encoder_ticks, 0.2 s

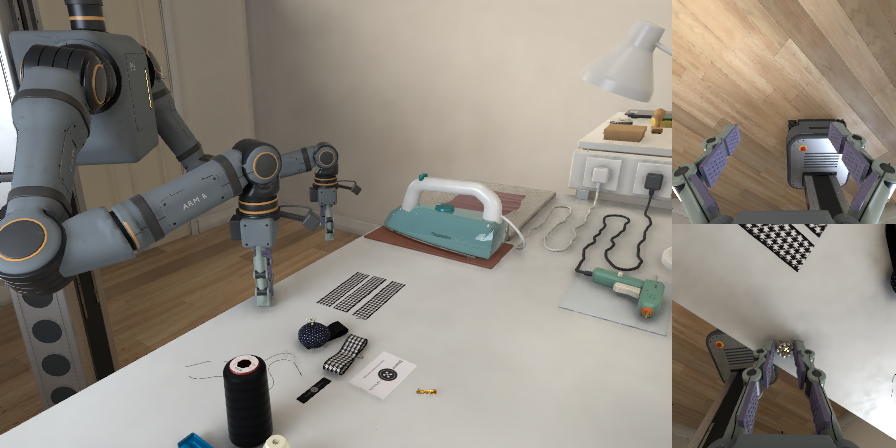R joints -8 47 128 50 -108 36, 359 -308 759, 0 0 -100, -14 -99 0, 25. L joints 22 0 80 0 -101 0, 532 216 652, 0 0 -100, 0 -100 0, 106. Torso joints 590. Camera 384 -1044 1148, 13 93 -35, 99 -14 -2
1958,2586,3502,2615,823,2459,25,2297,2047,2953,2047,895,2049,106,590

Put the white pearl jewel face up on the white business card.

1957,2586,3500,2615,824,2458,21,2297,2047,2952,2047,895,2049,106,590
